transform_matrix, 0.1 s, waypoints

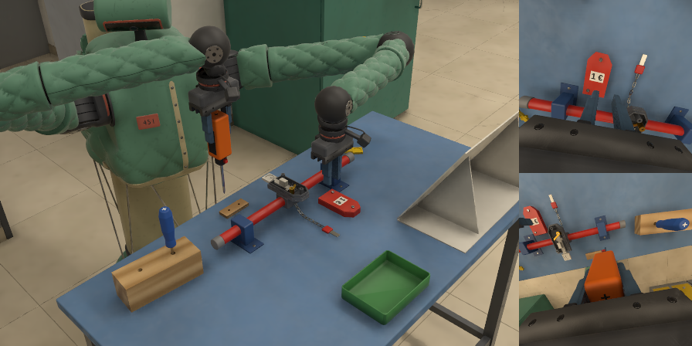R 609 2 290, -1 0 -100, 30 -95 -1, 42. L 665 280 102, 1 0 -100, 30 -95 0, 24. Base. Camera 1709 -428 959, -75 36 -56, 46 89 -5
right matrix: 0.954 0.299 -0.008 0.609 0.299 -0.954 0.004 0.002 -0.006 -0.006 -1.000 0.290; gripper: 0.042
left matrix: 0.955 0.297 0.008 0.665 0.297 -0.955 0.001 0.280 0.008 0.001 -1.000 0.102; gripper: 0.024
base: 0.000 0.000 0.000

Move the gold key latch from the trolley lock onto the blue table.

right matrix: 0.952 0.307 -0.002 0.609 0.307 -0.952 -0.002 0.002 -0.002 0.001 -1.000 0.291; gripper: 0.032
left matrix: 0.955 0.297 -0.002 0.651 0.297 -0.955 -0.003 0.223 -0.003 0.002 -1.000 0.127
base: 0.000 0.000 0.001
